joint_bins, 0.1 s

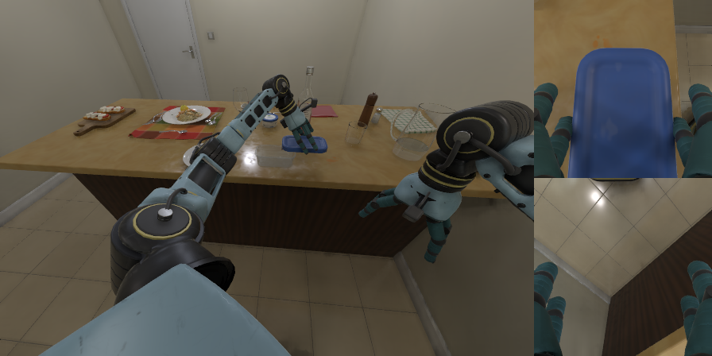R joints 92 2 -72 76 -92 108 164, 456 50 129, 0 0 -100, 0 100 0, 112, tips 19 -66 131, 19 66 131, -19 66 131, -19 -66 131. L joints 64 52 -27 60 -99 91 -137, 614 424 114, 42 -41 -81, -70 -71 0, 112, tips 19 67 132, 19 -66 131, -19 -56 134, -19 56 133. Torso joints 660. Camera 108 67 457, 48 57 -67, 77 -64 0

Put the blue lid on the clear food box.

128 128 128 128 128 128 128 255 128 128 128 128 128 128 128 128 128 128 128 128 123 133 130 132 132 128 128 255 128 128 128 128 128 128 128 128 128 128 128 128 128
